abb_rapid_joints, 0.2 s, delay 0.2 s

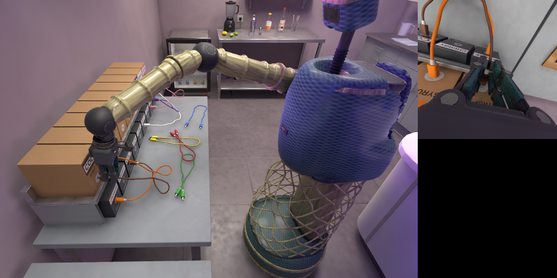R joints 113 -6 54 51 -54 -74 55, 935 177 1042, 13 -2 -99, 14 99 0, 15. Torso joints 616. Base. Camera 675 780 1637, -12 -78 -61, -99 15 1
MoveAbsJ [113.1,-6.1,54.0,51.3,-53.6,-73.6,54.5], vmax, fine, tool0;
g_MoveTo 14.8;
Set_torso [615.6];
Set_base [0.0,0.0,0.0];

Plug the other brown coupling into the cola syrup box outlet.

MoveAbsJ [112.2,-6.7,53.8,48.7,-53.5,-74.2,53.2], vmax, fine, tool0;
g_MoveTo 0.0;
Set_base [0.1,0.0,0.0];
